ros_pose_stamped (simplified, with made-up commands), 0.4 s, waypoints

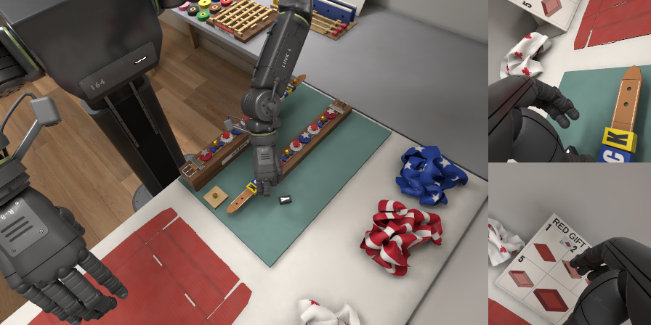R 571 -221 401, 0 0 -100, 100 0 0, 81, tips 13 -10 103, 18 89 104, 3 89 105, -11 90 102, -24 88 86. L 494 100 80, -1 1 -100, -78 62 1, 37, tips 12 -14 105, 20 -64 106, 6 -64 106, -8 -34 55, -18 -33 50. Base. Camera 772 -135 723, -46 31 -83, 67 74 -9
right_pose: {position: {x: 0.5715, y: -0.2212, z: 0.4005}, orientation: {x: -0.707, y: -0.707, z: 0.001, w: 0.001}}
right_gripper: {position: 0.0806}
right_thumb: {thumb_x: 0.0125, thumb_y: -0.0103, thumb_z: 0.1033}
right_index: {index_x: 0.0177, index_y: 0.0890, index_z: 0.1043}
right_middle: {middle_x: 0.0033, middle_y: 0.0895, middle_z: 0.1053}
right_ring: {ring_x: -0.0106, ring_y: 0.0899, ring_z: 0.1022}
right_little: {little_x: -0.0237, little_y: 0.0879, little_z: 0.0858}
left_pose: {position: {x: 0.4943, y: 0.0998, z: 0.0804}, orientation: {x: 0.435, y: -0.900, z: -0.006, w: 0.001}}
left_gripper: {position: 0.0368}
left_thumb: {thumb_x: 0.0124, thumb_y: -0.0145, thumb_z: 0.1046}
left_index: {index_x: 0.0204, index_y: -0.0641, index_z: 0.1056}
left_middle: {middle_x: 0.0055, middle_y: -0.0638, middle_z: 0.1058}
left_ring: {ring_x: -0.0081, ring_y: -0.0337, ring_z: 0.0553}
left_little: {little_x: -0.0183, little_y: -0.0327, little_z: 0.0499}
base: {forward: 0.0000, left: 0.0000, turn_left: 0.000}

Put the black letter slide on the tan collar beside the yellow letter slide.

right_pose: {position: {x: 0.5716, y: -0.2216, z: 0.4006}, orientation: {x: -0.707, y: -0.707, z: 0.002, w: 0.000}}
left_pose: {position: {x: 0.5123, y: 0.1089, z: 0.0825}, orientation: {x: 0.209, y: -0.978, z: -0.002, w: -0.001}}
left_gripper: {position: 0.0369}
left_thumb: {thumb_x: 0.0125, thumb_y: -0.0141, thumb_z: 0.1046}
left_index: {index_x: 0.0203, index_y: -0.0638, index_z: 0.1056}
left_middle: {middle_x: 0.0055, middle_y: -0.0636, middle_z: 0.1058}
left_little: {little_x: -0.0182, little_y: -0.0327, little_z: 0.0500}
base: {forward: -0.0001, left: 0.0000, turn_left: 0.000}
